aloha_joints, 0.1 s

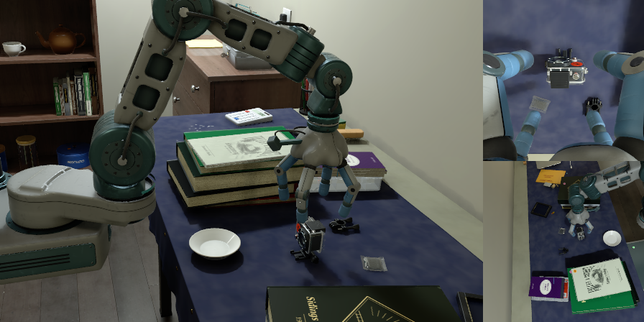R joints 30 -23 16 105 0 60 -52, 568 -134 133, 0 0 -100, 71 70 0, 106, tips 0 -63 158, 63 0 158, 0 63 158, -63 0 158. Torso joints 505. Camera 125 -958 634, 30 86 -41, 95 -31 4
[0.530, -0.394, 0.272, 1.833, -0.002, 1.041, -0.916, 0.66, 0.000, -0.063, 0.158, 0.063, 0.000, 0.158, 0.000, 0.063, 0.158, -0.063, 0.000, 0.158, 0.505]

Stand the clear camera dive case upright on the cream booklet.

[0.530, -0.395, 0.272, 1.847, -0.003, 1.019, -0.907, 0.53, 0.000, -0.050, 0.157, 0.045, 0.000, 0.157, 0.000, 0.045, 0.157, -0.045, 0.000, 0.157, 0.505]
